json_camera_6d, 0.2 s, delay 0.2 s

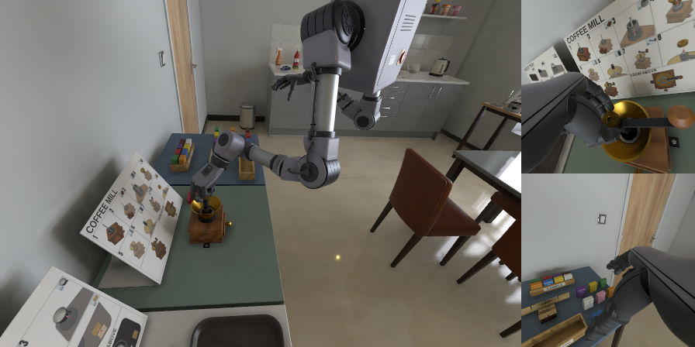R 110 -426 1227, -59 75 30, -63 -66 41, 96, tips 15 -12 123, 26 105 124, 5 106 125, -16 106 122, -40 102 103. L -205 81 853, -6 81 58, 79 -32 52, 29, tips 14 -24 125, 22 -69 125, 5 -67 125, -11 -40 66, -27 -37 59. Base. Camera 759, 6 -82 -57
{"right": {"position": [0.110, -0.426, 1.227], "rotation": [-0.503, -0.051, -0.863, -0.629, -0.662, 0.406], "gripper": 0.096, "thumb": [0.015, -0.012, 0.123], "index": [0.026, 0.105, 0.124], "middle": [0.005, 0.106, 0.125], "ring": [-0.016, 0.106, 0.122], "little": [-0.040, 0.102, 0.103]}, "left": {"position": [-0.205, 0.081, 0.853], "rotation": [-0.611, -0.490, 0.622, 0.790, -0.320, 0.524], "gripper": 0.029, "thumb": [0.014, -0.024, 0.125], "index": [0.022, -0.069, 0.125], "middle": [0.005, -0.067, 0.125], "ring": [-0.011, -0.040, 0.066], "little": [-0.027, -0.037, 0.059]}, "base": [0.000, 0.000, 0.000]}

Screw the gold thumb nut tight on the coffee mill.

{"right": {"position": [0.109, -0.427, 1.227], "rotation": [-0.502, -0.052, -0.863, -0.630, -0.662, 0.406], "gripper": 0.096, "thumb": [0.015, -0.012, 0.123], "index": [0.026, 0.105, 0.124], "middle": [0.005, 0.106, 0.125], "ring": [-0.016, 0.106, 0.122], "little": [-0.040, 0.102, 0.103]}, "left": {"position": [-0.206, 0.080, 0.852], "rotation": [-0.975, -0.172, 0.139, 0.212, -0.553, 0.806], "gripper": 0.016, "thumb": [0.016, -0.037, 0.122], "index": [0.022, -0.064, 0.124], "middle": [0.005, -0.060, 0.123], "ring": [-0.011, -0.040, 0.065], "little": [-0.027, -0.037, 0.059]}, "base": [0.000, 0.000, 0.000]}
